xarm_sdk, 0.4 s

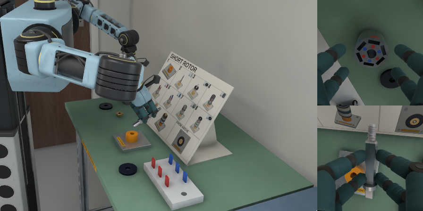R 379 -47 129, 33 28 -90, 48 -87 -10, 9, tips 19 -11 130, 19 14 130, -19 13 131, -19 -12 130. L 313 341 77, 0 0 -100, 0 -100 0, 62, tips 19 39 131, 19 -39 131, -19 -39 131, -19 39 131. Base. Camera 307 -1137 677, 9 90 -42, 100 -8 5
right.set_servo_cartesian([378.7, -46.6, 129.0, -173.9, -25.0, 26.6])
right.set_gripper_position(68)
right.move_thumb(18.6, -11.1, 130.0)
right.move_index(18.6, 14.0, 130.4)
right.move_middle(-18.6, 12.7, 130.7)
right.move_ring(-18.6, -12.4, 130.4)
left.set_servo_cartesian([313.0, 341.4, 77.5, 180.0, 0.1, 0.0])
left.set_gripper_position(468)
left.move_thumb(18.6, 39.0, 131.1)
left.move_index(18.6, -38.8, 131.3)
left.move_middle(-18.6, -38.7, 131.3)
left.move_ring(-18.6, 38.8, 131.3)
base.move(0.0, 0.0, 0.0)

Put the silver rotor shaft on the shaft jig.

right.set_servo_cartesian([374.7, -25.4, 137.3, -171.8, -42.4, 38.0])
right.set_gripper_position(0)
right.move_thumb(18.5, 10.6, 118.1)
right.move_index(18.6, -18.8, 110.4)
right.move_middle(-18.6, -21.0, 109.8)
right.move_ring(-18.6, 19.5, 110.4)
left.set_servo_cartesian([312.9, 341.1, 77.6, 180.1, 0.0, 0.0])
left.set_gripper_position(472)
left.move_thumb(18.6, 38.7, 131.0)
left.move_index(18.6, -39.1, 131.3)
left.move_middle(-18.6, -39.1, 131.3)
left.move_ring(-18.6, 39.2, 131.3)
